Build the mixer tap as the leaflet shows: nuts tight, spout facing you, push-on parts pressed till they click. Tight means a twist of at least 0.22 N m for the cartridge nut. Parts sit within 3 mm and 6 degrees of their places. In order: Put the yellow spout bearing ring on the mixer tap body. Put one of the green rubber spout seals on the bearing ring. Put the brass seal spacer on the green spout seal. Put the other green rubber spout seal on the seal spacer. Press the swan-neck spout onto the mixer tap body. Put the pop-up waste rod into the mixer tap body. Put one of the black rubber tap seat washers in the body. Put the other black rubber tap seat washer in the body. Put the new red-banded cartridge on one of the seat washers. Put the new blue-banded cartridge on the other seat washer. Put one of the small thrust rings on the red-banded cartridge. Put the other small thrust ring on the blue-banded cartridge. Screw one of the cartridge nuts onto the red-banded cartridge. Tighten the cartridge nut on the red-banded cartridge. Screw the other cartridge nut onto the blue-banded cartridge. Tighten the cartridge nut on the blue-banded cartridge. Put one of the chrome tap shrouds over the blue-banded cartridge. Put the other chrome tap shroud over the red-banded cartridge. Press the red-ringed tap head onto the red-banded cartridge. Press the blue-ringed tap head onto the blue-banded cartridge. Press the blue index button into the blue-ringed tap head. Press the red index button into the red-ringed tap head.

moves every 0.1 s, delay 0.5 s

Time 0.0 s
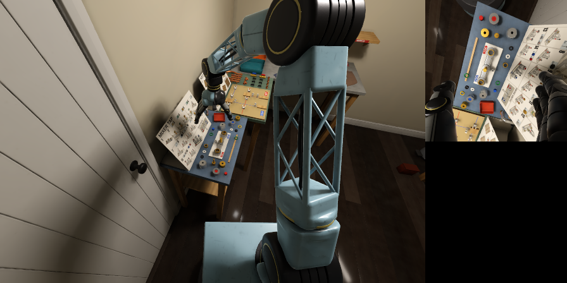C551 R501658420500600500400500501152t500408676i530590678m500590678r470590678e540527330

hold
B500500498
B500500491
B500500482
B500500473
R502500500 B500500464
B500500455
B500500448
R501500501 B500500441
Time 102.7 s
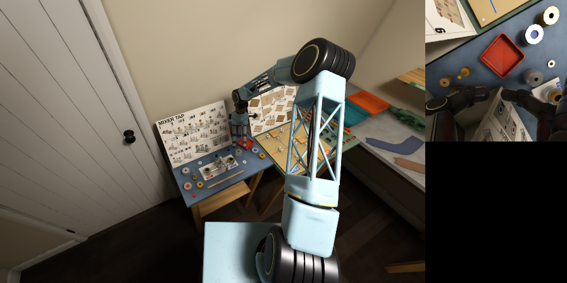C551 R543705442507599492488493401021t500477657i530625657m500521660r470624657e571562362

hold
R500500500
hold
R500501500
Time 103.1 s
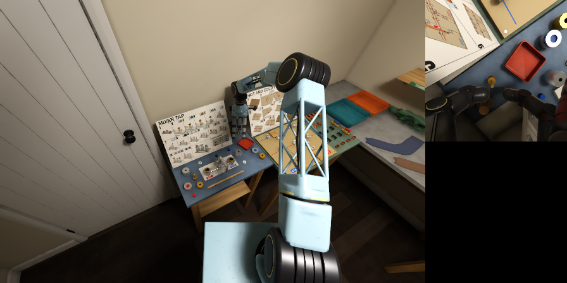C551 R546708452512599490482492402021t500477657i530625657m500521660r470625657e567572369

R499509498
R499516497
R499520498
R500517500
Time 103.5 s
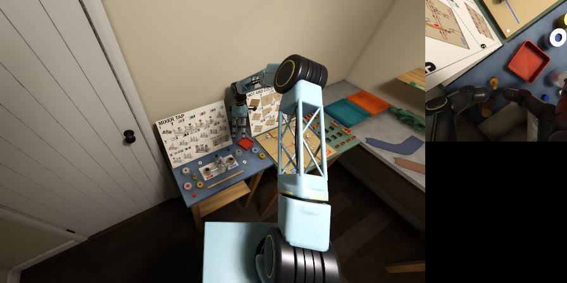C551 R546708452512599490481493402021t500477657i530625657m500521660r470625657e566572369

R500514500
R500509500
R500505499
hold
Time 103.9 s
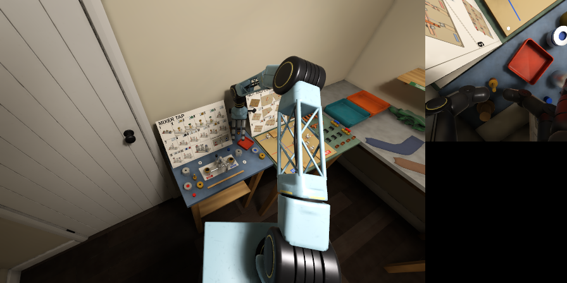C551 R546713451512599490482493402021t500477657i530625657m500521660r470625657e566575370

R500500500
hold
Rt500501501m500498500
Rt500504501m500495500
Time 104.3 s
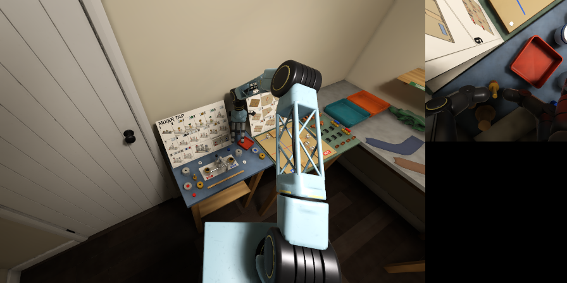C551 R546718451512599490482493402021t500477657i530625657m500521660r470625657e566578371

R500501499t500505500
Rm500495500
Rt500504500m500495500
Rm500495500
Rt500504500m500495500
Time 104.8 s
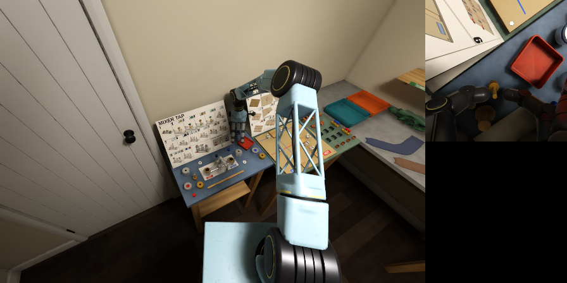C551 R546718451512599490482493402017t500478658i530625657m500518660r470625657e566578371

Rt500504500m500495500
Rt500500499m500499499
Rt500503497i500498501m500494496r500497503
Rt500507495i500495505m500488492r500494505
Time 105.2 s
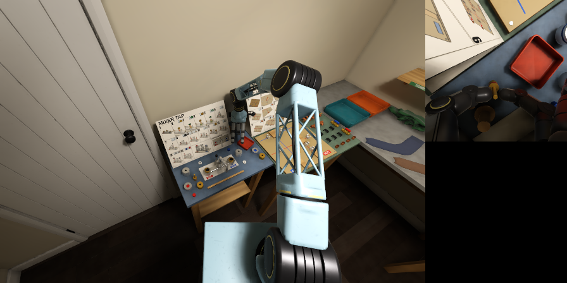C551 R546718451512599490482493402008t500482658i530625657m500513660r470625657e566578371

Rt500510494i500493506m500484490r500493506
R500498500i500492506r500492506
R499490497t500510495i500492506m500485492r500492506
R496481492i500492506r500492506
R488471478500502500500i500492505r500492505
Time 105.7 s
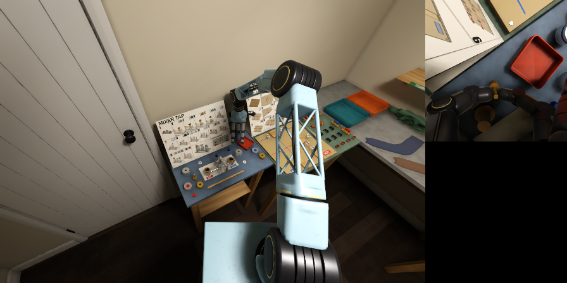C551 R546718451512599490482493402003t500484657i530622659m500510659r470622659e566578371

R478466464500504500500i500492505r500492505
R470465454500505500500i500492505r500492505
R466467450499505500500i500492504r500492505
R463470450499505500500i500494503r500492504
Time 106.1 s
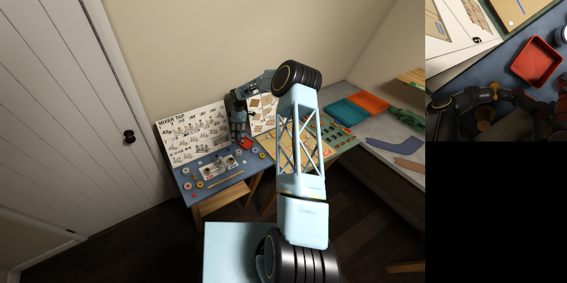C551 R545714450512599491481493402002t500485657i530613667m500510659r470612666e566575370

R460472451499505500500
R457474453498505500500i500495502r500496502
R456477454498505500500r500497501
R456485454499504500500e475477478
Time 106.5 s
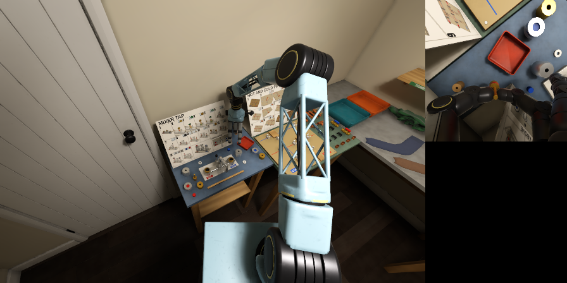C551 R536703435512599491476494403002t500485657i530604672m500510659r470604672e561556360

R458493451499502500500e475481480
R463503448
R469512446
R473521444499499501500
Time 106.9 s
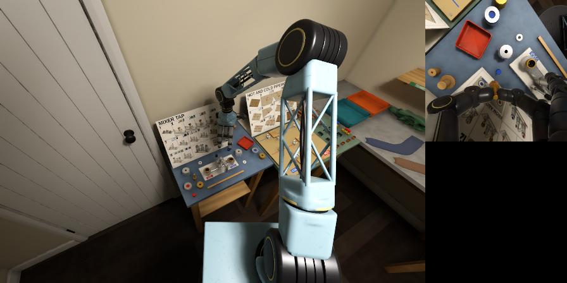C551 R519691416511599490469494405002t500485657i530597675m500510659r470597675e553542349

R476526445
R482526454499498500500
R487523466
R492519482
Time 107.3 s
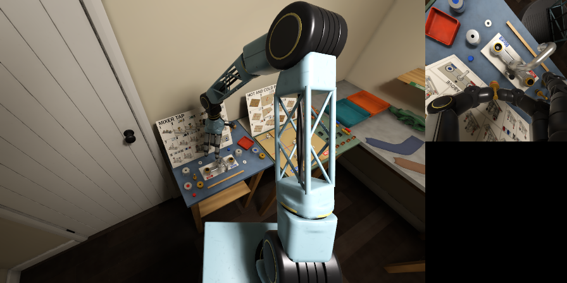C551 R503690395511599490467494406002t500485657i530595676m500510659r470595676e543535341

R497515493
R500508499
hold
hold
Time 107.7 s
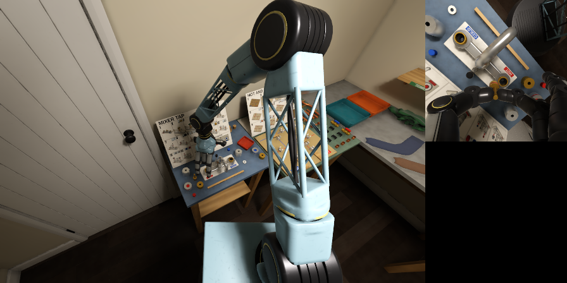C551 R494700374511599489469493405002t500485657i530595676m500510659r470595676e534536341

hold
R499501501500500501500
R499503502501500502500
R499505502
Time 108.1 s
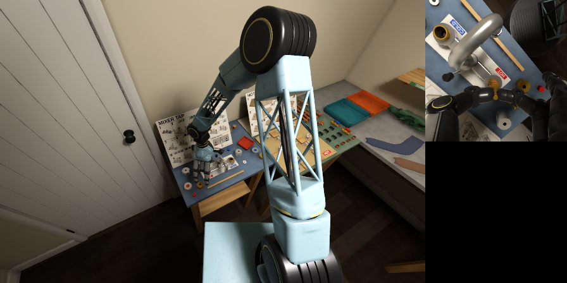C551 R493705371511599489469493405002t500485657i530595676m500510659r470595676e532538342

R499506501
R499506500
R500505500
hold
